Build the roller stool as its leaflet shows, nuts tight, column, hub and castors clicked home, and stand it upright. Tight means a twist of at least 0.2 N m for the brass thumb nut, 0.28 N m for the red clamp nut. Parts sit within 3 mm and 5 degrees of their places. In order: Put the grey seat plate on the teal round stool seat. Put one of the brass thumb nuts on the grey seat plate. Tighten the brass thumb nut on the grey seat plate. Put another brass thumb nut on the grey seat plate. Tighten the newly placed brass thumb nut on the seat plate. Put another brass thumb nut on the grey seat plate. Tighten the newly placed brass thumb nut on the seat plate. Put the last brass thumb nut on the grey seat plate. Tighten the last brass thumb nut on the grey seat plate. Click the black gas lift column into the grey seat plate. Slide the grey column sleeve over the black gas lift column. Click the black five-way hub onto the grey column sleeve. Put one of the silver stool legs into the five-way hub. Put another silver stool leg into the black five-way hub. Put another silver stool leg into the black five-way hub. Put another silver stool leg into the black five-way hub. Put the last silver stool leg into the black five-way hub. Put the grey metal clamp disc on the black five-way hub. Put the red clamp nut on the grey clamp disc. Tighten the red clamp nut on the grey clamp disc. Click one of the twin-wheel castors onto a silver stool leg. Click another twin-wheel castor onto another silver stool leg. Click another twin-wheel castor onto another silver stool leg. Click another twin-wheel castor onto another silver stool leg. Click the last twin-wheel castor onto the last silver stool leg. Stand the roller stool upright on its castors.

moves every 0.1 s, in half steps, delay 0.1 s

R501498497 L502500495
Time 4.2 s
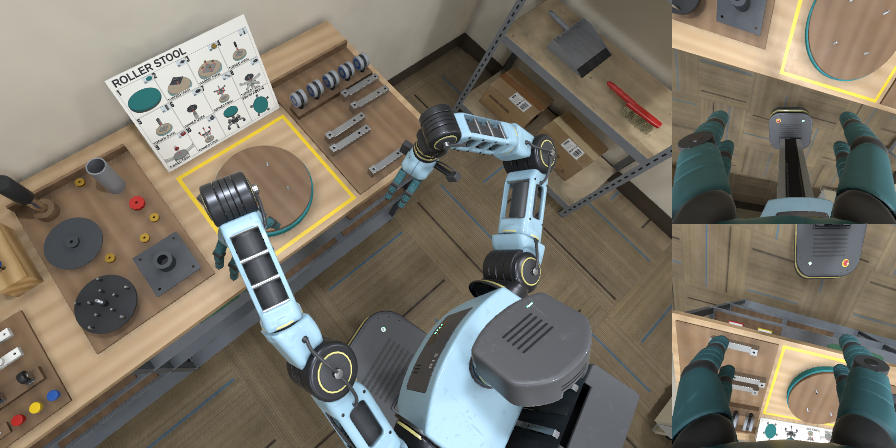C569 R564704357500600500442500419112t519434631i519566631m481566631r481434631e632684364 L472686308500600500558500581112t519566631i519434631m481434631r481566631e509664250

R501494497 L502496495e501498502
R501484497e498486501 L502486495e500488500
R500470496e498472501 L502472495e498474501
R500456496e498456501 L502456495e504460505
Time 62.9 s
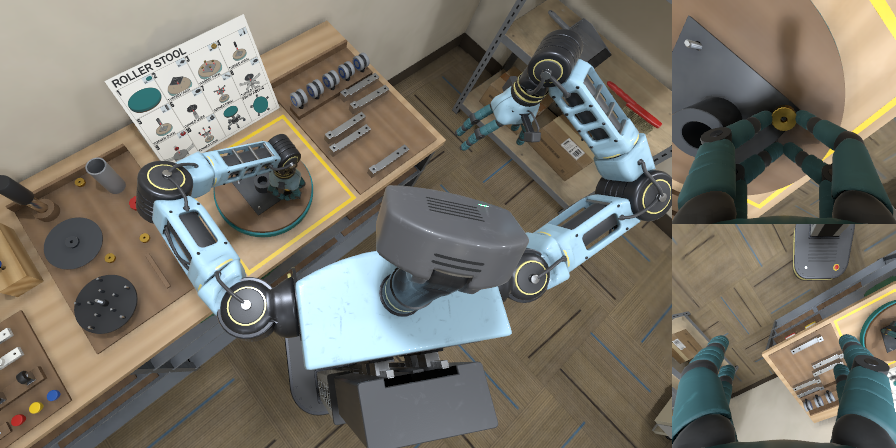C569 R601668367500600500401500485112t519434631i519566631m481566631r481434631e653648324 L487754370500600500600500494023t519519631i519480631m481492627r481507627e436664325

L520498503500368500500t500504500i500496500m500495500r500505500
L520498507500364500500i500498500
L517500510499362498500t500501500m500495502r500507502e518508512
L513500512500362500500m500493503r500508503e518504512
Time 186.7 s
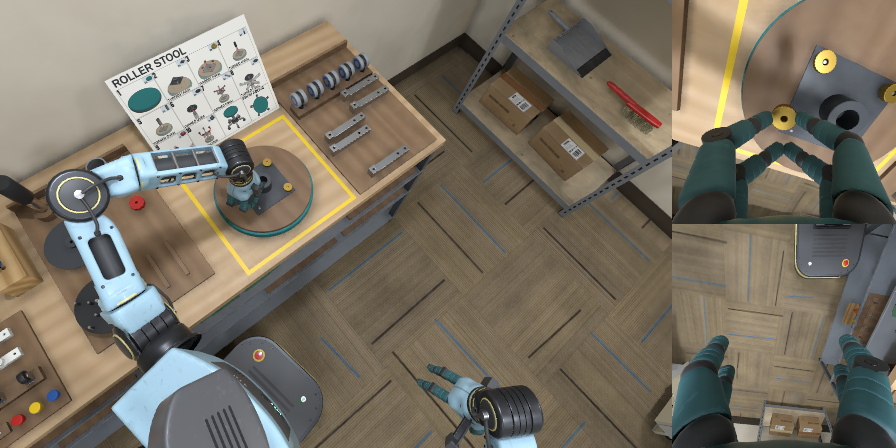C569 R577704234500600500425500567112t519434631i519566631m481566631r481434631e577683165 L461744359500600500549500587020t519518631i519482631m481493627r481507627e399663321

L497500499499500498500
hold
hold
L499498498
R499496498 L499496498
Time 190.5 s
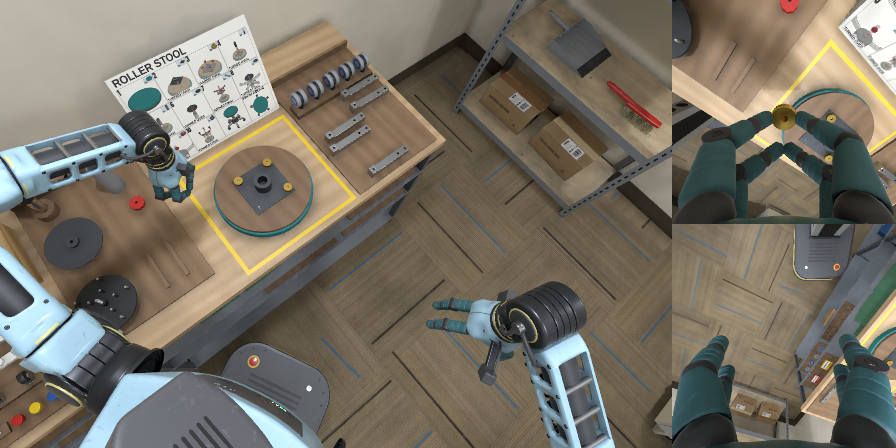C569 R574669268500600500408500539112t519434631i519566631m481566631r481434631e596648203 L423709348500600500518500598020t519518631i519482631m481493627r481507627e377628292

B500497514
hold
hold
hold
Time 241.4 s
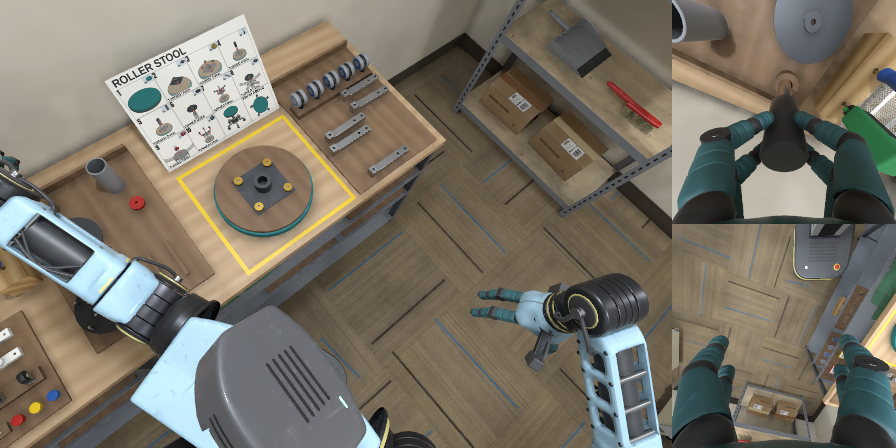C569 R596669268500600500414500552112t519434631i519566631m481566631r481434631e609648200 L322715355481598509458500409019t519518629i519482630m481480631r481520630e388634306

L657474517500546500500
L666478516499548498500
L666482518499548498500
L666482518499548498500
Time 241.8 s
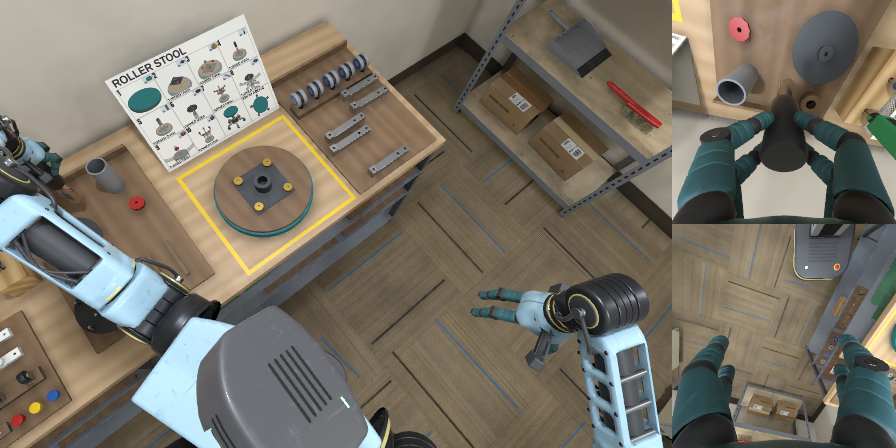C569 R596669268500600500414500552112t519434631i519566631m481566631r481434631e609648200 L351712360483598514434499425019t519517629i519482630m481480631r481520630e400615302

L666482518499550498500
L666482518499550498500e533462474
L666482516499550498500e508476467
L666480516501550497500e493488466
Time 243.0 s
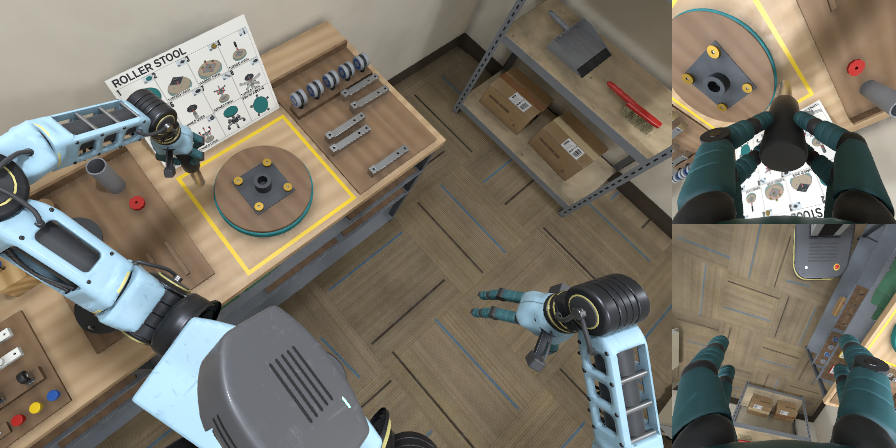C569 R596669268500600500414500552112t519434631i519566631m481566631r481434631e609648200 L434705372498598520400498501019t519517629i519482630m481480630r481520630e399615302

L664480519501548497500
L662484518500548496500
L650490516500544496500e564520569
L610502510500532496500e542528557
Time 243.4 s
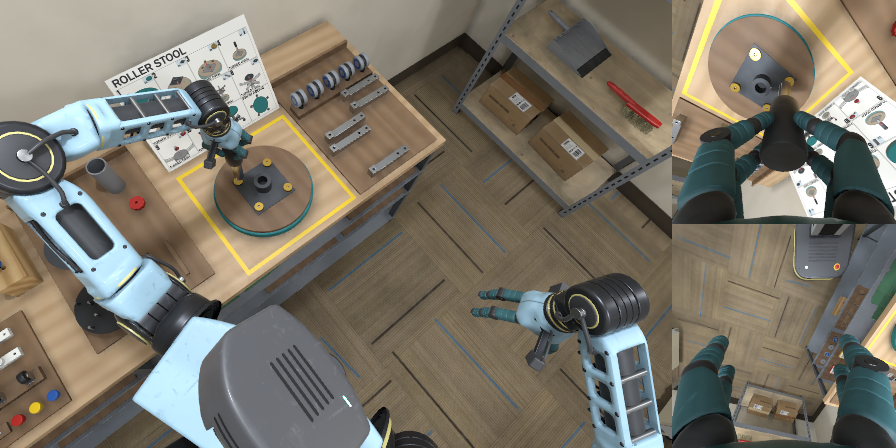C569 R596669268500600500414500552112t519434631i519566631m481566631r481434631e609647200 L457703375503598520403498524019t519517629i519482630m481480630r481520630e406617312

L562514505502518495500e522528539
L524512501502508495500t499485494i501527486m501530485r501470485
L506506500
hold
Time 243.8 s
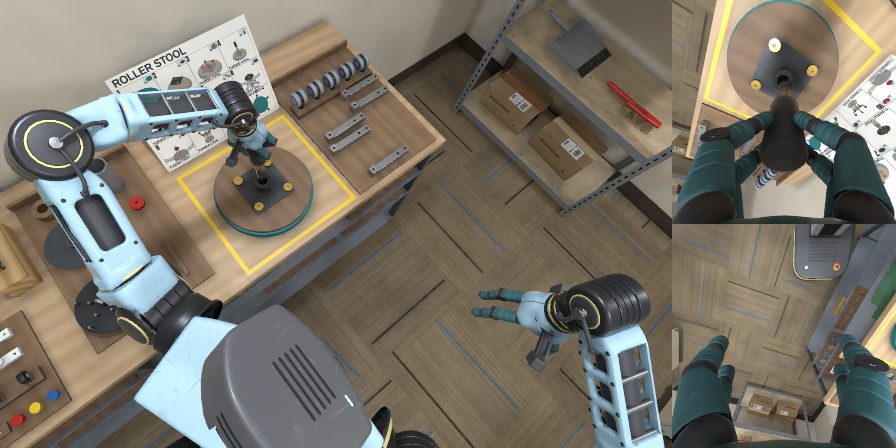C569 R596669268500600500414500552112t519434631i519566631m481566631r481434631e609648200 L469706377506598520406499535019t519517629i519482630m481480630r481520630e412620319

hold
hold
hold
hold
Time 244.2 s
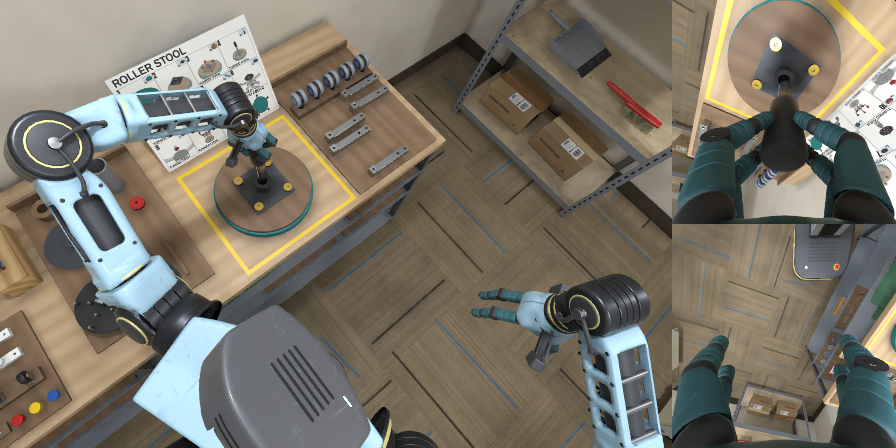C569 R596669268500600500414500552112t519434631i519566631m481566631r481434631e609648200 L469706377507598520406500535019t519517629i519482630m481480630r481520630e412621320

hold
hold
hold
L499496496
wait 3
L499496496
L498500494498500501500
L498504494494500500500
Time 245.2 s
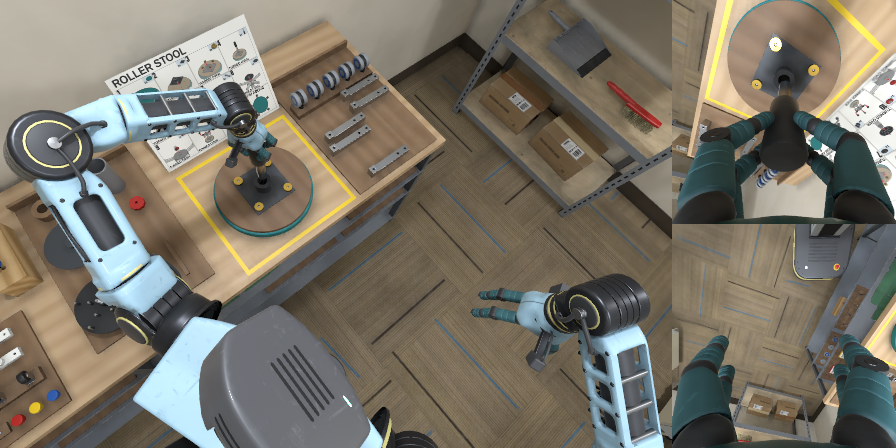C569 R596669268500600500414500552112t519434631i519566631m481566631r481434631e609648200 L469706377507598520406500535019t519517629i519482630m481480630r481520630e411621320

L498506494492500501500
L498506494t499486495i501527487m501530485r501470485
L499504496496500501500i501527487m501530485r501470485
L499500496i501527487m501530485r501470485
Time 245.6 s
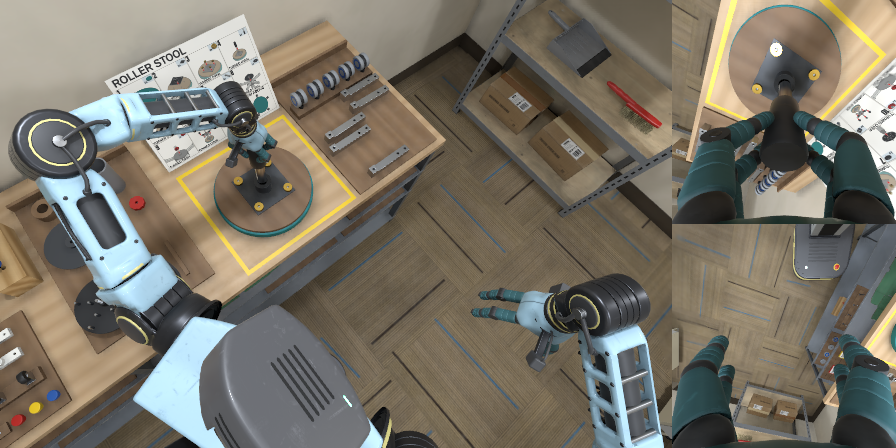C569 R596669268500600500414500552112t519434631i519566631m481566631r481434631e609648200 L468708376507599516406501535019t520517629i519482630m481480630r481520630e412622321

L499500496i501526487m501530485r501470485
L499502496i501526487m501530485r501470485
L499506496i501526487m501530485r501470485
L499508496i501527487m501530485r501470485
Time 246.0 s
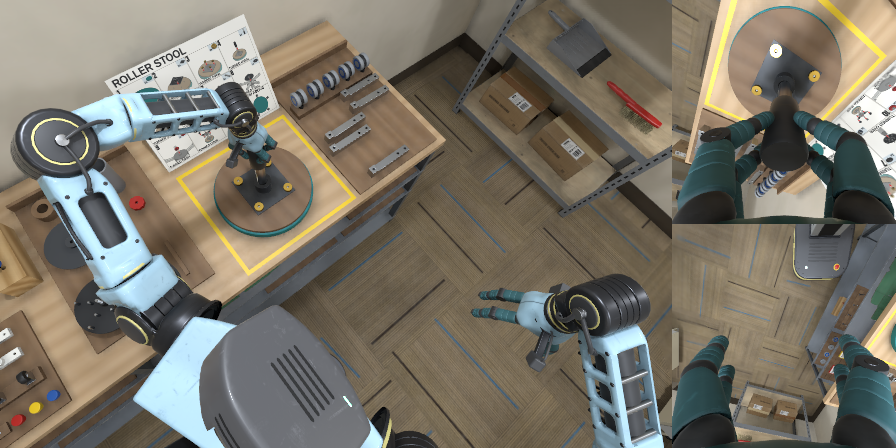C569 R596669268500600500414500552112t519434631i519566631m481566631r481434631e609648200 L468709376506599515406501535019t520517629i519482630m481480630r481520630e412622321

L499510496i501527487m501530485r501470485
L499510496i501526487m501530485r501470485
L499510496i502526487m502530485r501470485
L499508496i502526487m502530485r502470485
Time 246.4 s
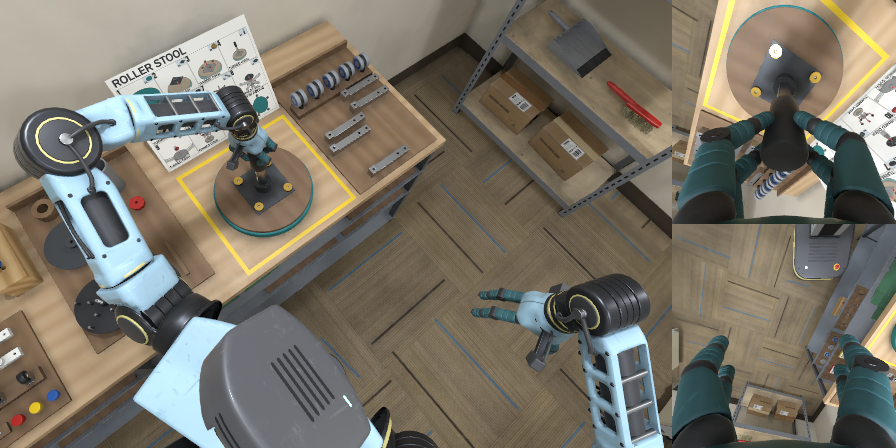C569 R596669268500600500414500552112t519434631i519566631m481566631r481434631e609648200 L468712376507599515406501535019t520517629i519482630m481480630r481520630e413623322

L499508496i502526487m502530485r502470485
L499510498i502526487m502530485r502470485
L499510498i502526487m502530485r502470485
L499510498i502526487m502530485r502470485
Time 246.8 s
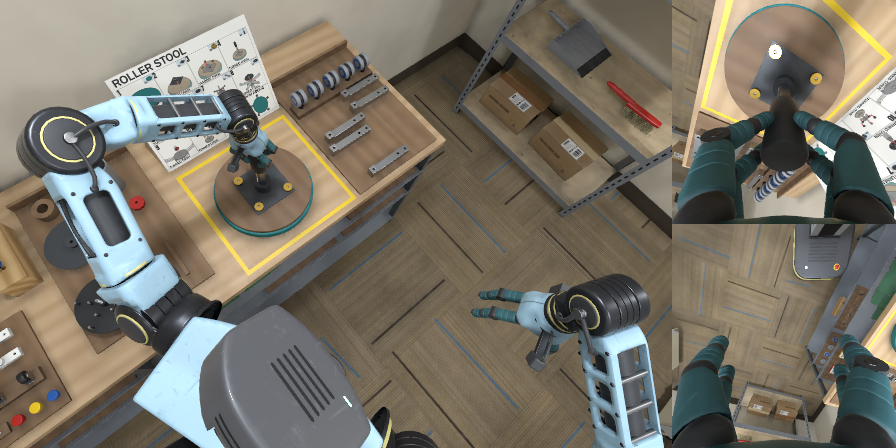C569 R596669268500600500414500552112t519434631i519566631m481566631r481434631e609648200 L468714376506599515406501535019t520517629i519482630m481480630r481520630e414624323

L499508496500500500500i502526487m502530485r502470485
L499508496i502526487m502530485r502470485
L499508496i502526487m502530485r502470485
L499510496i502526487m502530485r502470485
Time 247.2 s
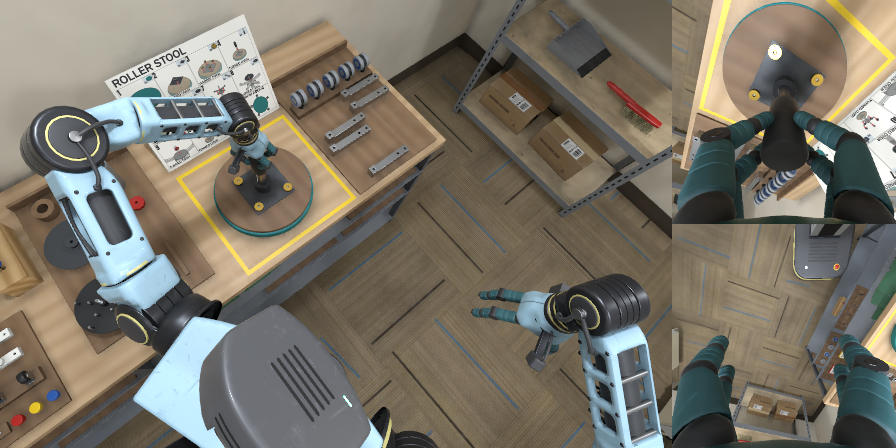C569 R596669268500600500414500552112t519434631i519566631m481566631r481434631e609648200 L468717376506599515406501535019t520517629i519482630m481480630r481520630e414624324

L499510496i502526487m502530485r502470485
L499510496i502526487m502530485r502470485
L499514496i502526487m502530485r502470485
L499518498i502526487m502530485r502470485
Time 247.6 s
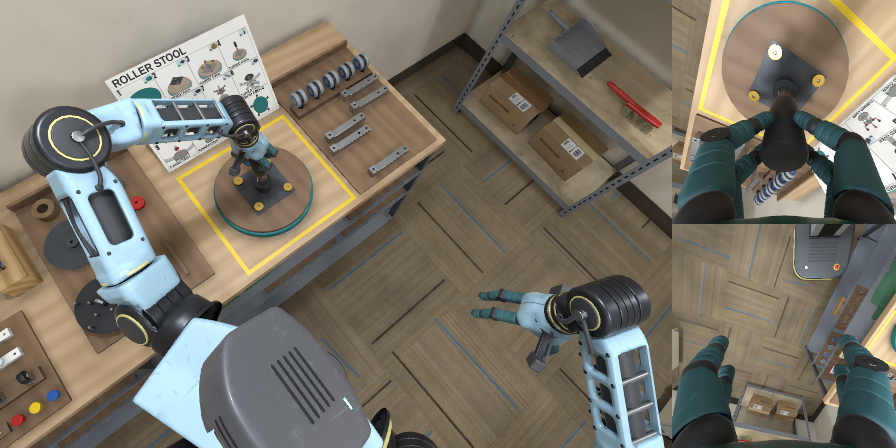C569 R596669267500600500414500552112t519434631i519566631m481566631r481434631e609648200 L469718376507599516406501535018t520517629i519483630m481480630r481520630e415624324

L497522499i502526487m502530485r502470485
L497526499i502526487m502529485r502470485
L498498501500500500500t499484493
L497496499
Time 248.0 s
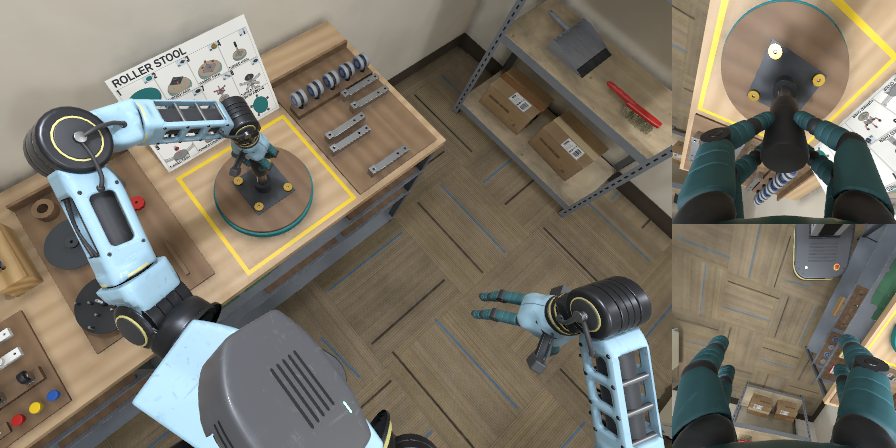C569 R596669267500600500414500552112t519434631i519566631m481566631r481434631e609648200 L469718376507598516406500535018t520517629i519483629m481481630r481520630e415625325

hold
L497498497
hold
hold
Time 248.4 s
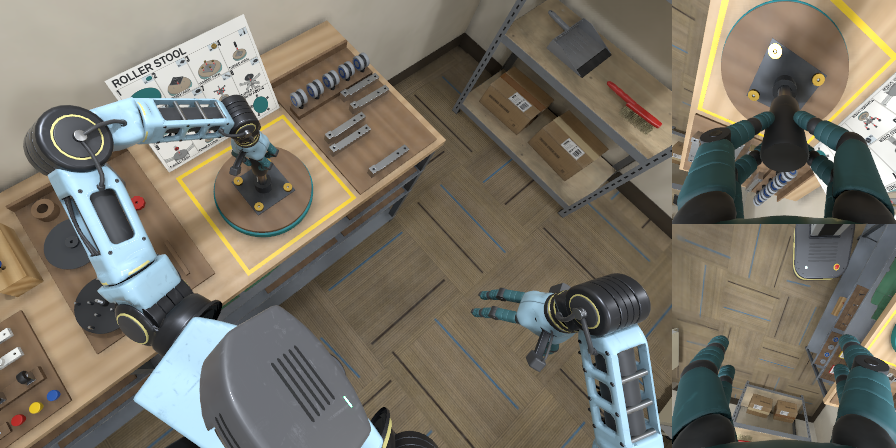C569 R596669268500600500414500552112t519434631i519566631m481566631r481434631e609648200 L469718376506599516406500535018t520517629i519483629m481481630r481520630e415624324

L496492495499500498500
L496486495
hold
L498486494500500500500
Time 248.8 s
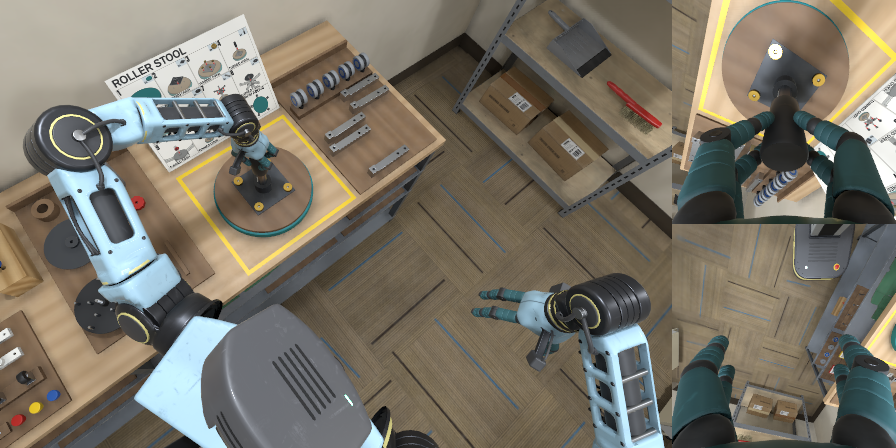C569 R596669268500600500414500552112t519434631i519566631m481566631r481434631e609648200 L469718376507599515406501535018t520517629i519482630m481480630r481520630e414624324

hold
hold
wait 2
L498494494
hold
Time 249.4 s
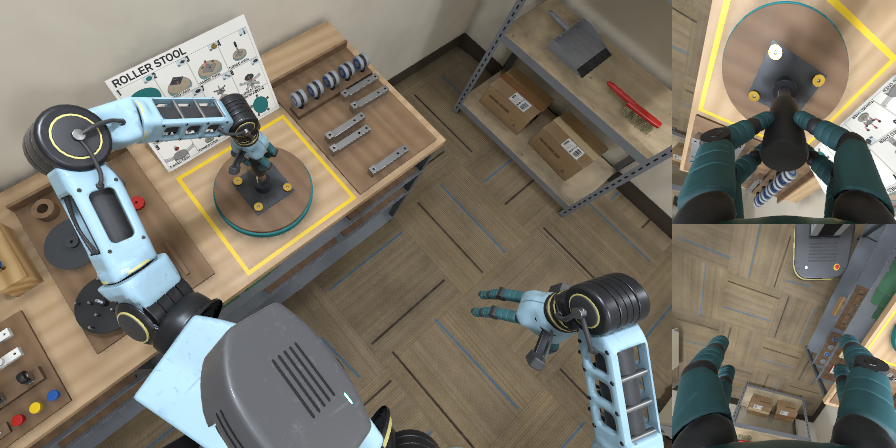C569 R596669268500600500414500552112t519434631i519566631m481566631r481434631e609648200 L468718376506599514406501535018t520517629i519482630m481481630r481520630e415624324

hold
L498494494500500500500
L499494496
hold
Li500527486r500471486
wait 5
L499498496t499488495i500522489m500524489r500476489
L499494496t500495499i500509497m500510497r500490497
L499490496t500501500i500499500m500499500r500501500
Lt500503500i500497500m500497500r500503500
